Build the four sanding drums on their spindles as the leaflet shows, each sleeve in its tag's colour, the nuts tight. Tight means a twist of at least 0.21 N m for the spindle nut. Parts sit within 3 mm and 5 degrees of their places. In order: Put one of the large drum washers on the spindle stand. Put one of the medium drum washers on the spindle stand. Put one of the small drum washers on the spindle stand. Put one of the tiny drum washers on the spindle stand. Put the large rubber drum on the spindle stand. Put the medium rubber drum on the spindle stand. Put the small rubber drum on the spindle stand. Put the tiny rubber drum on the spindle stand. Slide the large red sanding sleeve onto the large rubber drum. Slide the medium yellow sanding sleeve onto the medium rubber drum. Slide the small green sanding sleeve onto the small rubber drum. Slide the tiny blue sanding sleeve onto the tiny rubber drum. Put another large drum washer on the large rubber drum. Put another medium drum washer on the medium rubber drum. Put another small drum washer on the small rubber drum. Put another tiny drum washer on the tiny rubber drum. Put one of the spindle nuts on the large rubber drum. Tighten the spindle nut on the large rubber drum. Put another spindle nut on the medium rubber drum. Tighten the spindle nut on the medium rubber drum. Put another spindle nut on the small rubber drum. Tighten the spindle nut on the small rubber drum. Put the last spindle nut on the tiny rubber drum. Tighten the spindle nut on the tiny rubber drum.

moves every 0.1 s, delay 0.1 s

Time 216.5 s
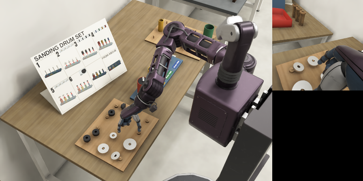C548 R492757422501593462400498493047t512499605i513580606m505536563r492533555l482533550e541697501

R501524498
hold
R500503500
hold
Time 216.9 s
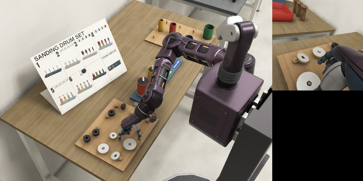C548 R493768421501593462400498494047t512499605i513580606m505536563r492533555l482533550e541707499

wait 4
R500499500
hold
hold
hold
R500509497
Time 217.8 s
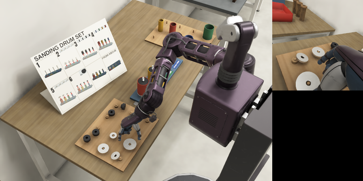C548 R493768422500593462400498494047t512499605i513580606m505536563r492533555l482533550e541707499

R501517496
R501522496
R500519498
R501512499
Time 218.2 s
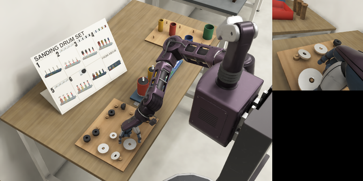C548 R493774421500593462400498494047t512499605i513580606m505536563r492533555l482533550e542712498

R501505499
hold
hold
hold
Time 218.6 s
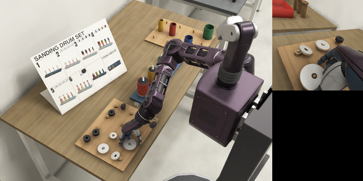C548 R493777421500593462400498494047t512499605i513580606m505536563r492533555l482533550e543715497

Re503504501
Re511518501
R500500499e519530500
Re523536498
Re525537494
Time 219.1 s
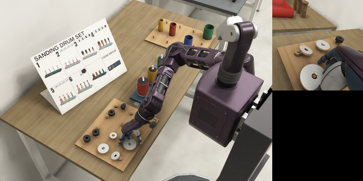C548 R493777421500593462400498494047t512499605i513580606m505536563r492533555l482533550e547721497

R500500499e524537491
Rt500501500e524536487
Rt500511500i500490500e518527488
R499500500t500505501i500496501m500500499
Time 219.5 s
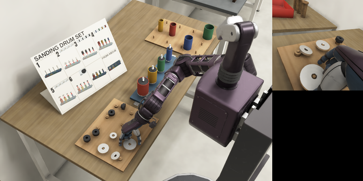C548 R493777421501593462400498494047t512499605i513580606m505536563r492533555l482533550e556735494

Rt500504500i500497500
Rt500502499i500499499
R500500499t500501499i500494499
Rt500502500i500498500
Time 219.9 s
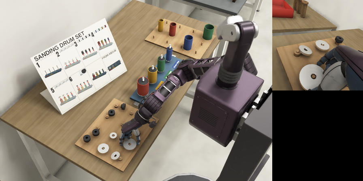C548 R493777421500593463400498494037t512505605i513574606m505536562r492533555l482533550e558738492

hold
Rt501507500i501496500m500500499r500501499
Rt501511499i501490499m500500497r500500497l500500498
hold
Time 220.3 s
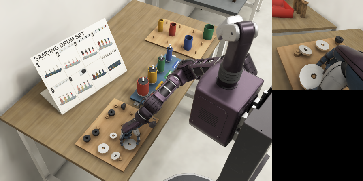C548 R493777421500593462400498494035t512507605i513572606m505536562r492534555l482533550e558738492

Rt500511499i500489499m500500497l501500498
Rt500512499i500489499m500500497r500500498l501500498
Rr500500498
Rm500500497r500500498l500500498
